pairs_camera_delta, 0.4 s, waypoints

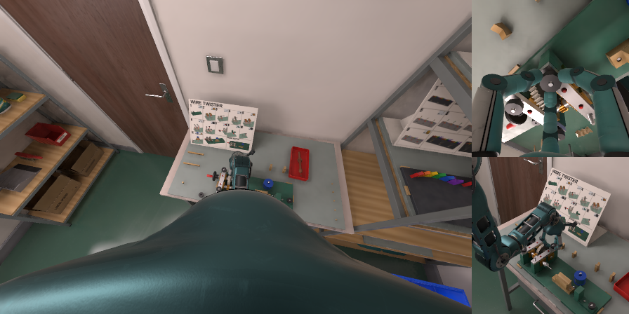R 12 82 871, 0 50 87, 13 86 -49, 25, tips 0 -21 151, 18 10 152, -18 10 152. Base. Camera 919, 0 -50 -87

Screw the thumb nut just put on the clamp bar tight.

position x=+1 y=+0 z=-1 rotation rx=+0.0 ry=+0.0 rz=-0.1 grip=+6 thumb thumb_x=+0 thumb_y=-3 thumb_z=+0 index index_x=+2 index_y=+1 index_z=-1 middle middle_x=-2 middle_y=+1 middle_z=-1 | base forward=+0 left=+0 turn_left=+0.0
